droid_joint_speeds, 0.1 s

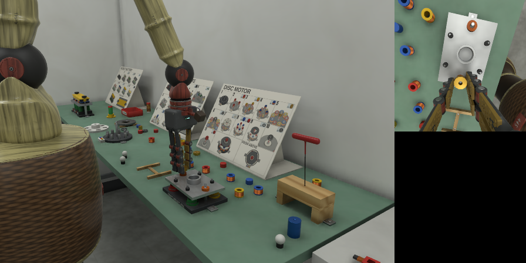R joints 13 6 44 109 0 21 -124, 438 -92 82, 1 0 -100, -93 -37 0, 27. Torso joints 260. Base. Camera 98 -934 449, 40 87 -28, 91 -42 -1

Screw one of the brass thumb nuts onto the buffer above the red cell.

[0.00, 0.00, 0.00, 0.00, 0.04, -0.01, 2.03, 1.00, 0.000, 0.000, 0.000, 0.00]
